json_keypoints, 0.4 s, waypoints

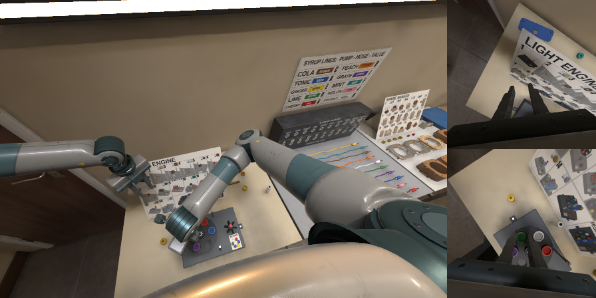R 283 79 113, 8 9 -99, 76 -65 0, 28. L 484 215 219, 0 0 -100, 64 -77 0, 36. Base. Camera 130 -20 810, 62 -18 -76, -28 -96 0
{"right": {"points": [274.2, 67.7, 232.5, 265.0, 94.5, 113.5, 301.8, 63.1, 113.4]}, "left": {"points": [483.4, 215.4, 338.7, 501.7, 193.3, 218.8, 465.9, 236.9, 218.6]}, "base": [0.0, 0.0, 0.000]}

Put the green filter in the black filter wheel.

{"right": {"points": [273.9, 68.3, 224.1, 268.4, 92.0, 105.0, 297.8, 66.8, 104.9]}, "left": {"points": [483.4, 215.4, 338.7, 501.8, 193.4, 218.8, 466.0, 236.9, 218.6]}, "base": [0.2, 0.0, 0.000]}
